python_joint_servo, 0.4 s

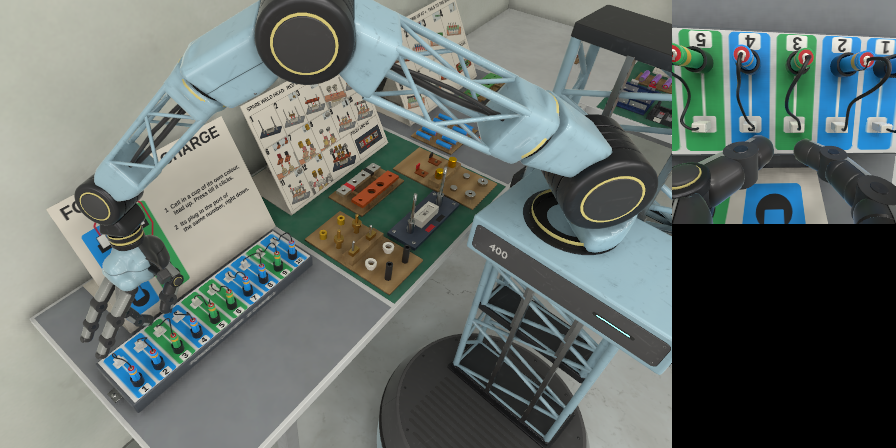R joints 40 56 -7 81 19 49 -63, 636 -498 76, 5 16 -99, 99 10 7, 17, tips 0 -21 176, 30 124 157, 0 19 178, -30 124 157. Torso joints 578. Base. Camera 779 184 915, -48 -52 -70, -74 67 1
arm.servo_j([0.695, 0.984, -0.117, 1.420, 0.338, 0.848, -1.103])
arm.gripper.move(0.017)
arm.move_thumb(0.000, -0.021, 0.176)
arm.move_index(0.030, 0.124, 0.157)
arm.move_middle(0.000, 0.019, 0.178)
arm.move_ring(-0.030, 0.124, 0.157)
torso.move(0.578)
base.move(0.000, 0.000, 0.000)

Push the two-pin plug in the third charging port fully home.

arm.servo_j([0.682, 0.993, -0.112, 1.421, 0.341, 0.834, -1.091])
arm.move_thumb(0.000, -0.022, 0.176)
arm.move_index(0.030, 0.125, 0.157)
arm.move_ring(-0.030, 0.124, 0.156)
